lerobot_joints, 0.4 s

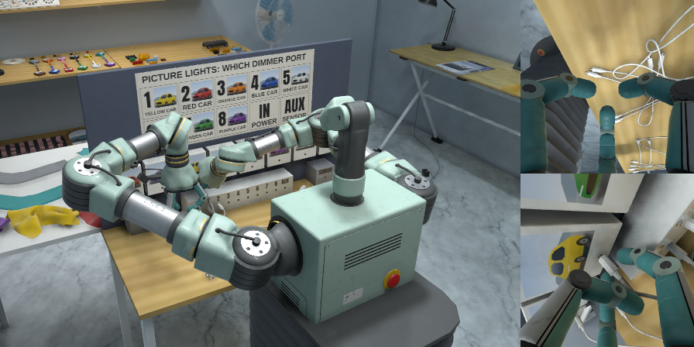R joints 99 8 -107 89 -157 77 87, 673 47 131, 77 11 -63, -63 23 -74, 31, tips 0 29 102, 18 10 147, -19 11 147. L joints 113 44 -98 113 -107 111 42, 437 203 188, 0 0 -100, 99 17 0, 28, tips 0 22 132, 19 -11 133, -19 -11 132. Torso joints 279. Base. Camera -667 623 924, 76 -45 -47, -51 -86 0
{"right_j1.pos": 98.6, "right_j2.pos": 7.8, "right_j3.pos": -106.6, "right_j4.pos": 88.7, "right_j5.pos": -156.7, "right_j6.pos": 77.4, "right_j7.pos": 86.8, "right_grip.pos": 22, "right_thumb_x.pos": 0.0, "right_thumb_y.pos": 28.6, "right_thumb_z.pos": 102.2, "right_index_x.pos": 17.9, "right_index_y.pos": 10.4, "right_index_z.pos": 146.7, "right_middle_x.pos": -18.7, "right_middle_y.pos": 11.2, "right_middle_z.pos": 147.0, "left_j1.pos": 113.5, "left_j2.pos": 44.1, "left_j3.pos": -98.4, "left_j4.pos": 113.2, "left_j5.pos": -107.5, "left_j6.pos": 110.8, "left_j7.pos": 41.9, "left_grip.pos": 20, "left_thumb_x.pos": 0.0, "left_thumb_y.pos": 22.0, "left_thumb_z.pos": 132.2, "left_index_x.pos": 18.9, "left_index_y.pos": -11.0, "left_index_z.pos": 132.8, "left_middle_x.pos": -18.9, "left_middle_y.pos": -10.8, "left_middle_z.pos": 132.2, "t1.pos": 278.8, "forward.pos": 0.0, "left.pos": 0.0, "turn_left.pos": 0.0}

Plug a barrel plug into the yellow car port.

{"right_j1.pos": 99.2, "right_j2.pos": 8.3, "right_j3.pos": -104.0, "right_j4.pos": 86.2, "right_j5.pos": -143.1, "right_j6.pos": 74.0, "right_j7.pos": 78.5, "right_grip.pos": 22, "right_thumb_x.pos": 0.0, "right_thumb_y.pos": 28.5, "right_thumb_z.pos": 102.3, "right_index_x.pos": 18.2, "right_index_y.pos": 10.4, "right_index_z.pos": 146.7, "right_middle_x.pos": -18.2, "right_middle_y.pos": 10.8, "right_middle_z.pos": 146.8, "left_j1.pos": 113.3, "left_j2.pos": 44.1, "left_j3.pos": -98.4, "left_j4.pos": 113.4, "left_j5.pos": -107.6, "left_j6.pos": 110.6, "left_j7.pos": 42.1, "left_grip.pos": 20, "left_thumb_x.pos": 0.0, "left_thumb_y.pos": 22.0, "left_thumb_z.pos": 132.2, "left_index_x.pos": 19.5, "left_index_y.pos": -10.7, "left_index_z.pos": 132.7, "left_middle_x.pos": -19.1, "left_middle_y.pos": -10.8, "left_middle_z.pos": 132.1, "t1.pos": 280.6, "forward.pos": 0.1, "left.pos": 0.0, "turn_left.pos": 0.0}
